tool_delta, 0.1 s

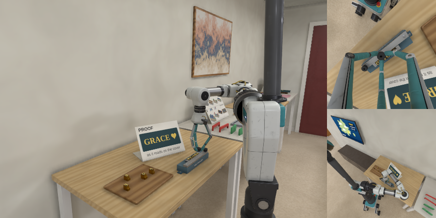R 188 447 1075, 0 100 0, -95 0 31, 20, tips 0 -18 198, 14 8 198, -13 8 198. Base. Camera 544, 0 21 98, 100 0 0

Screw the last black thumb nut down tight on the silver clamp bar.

R556527503500500448485t500508498i491493496m510494496 B500500500
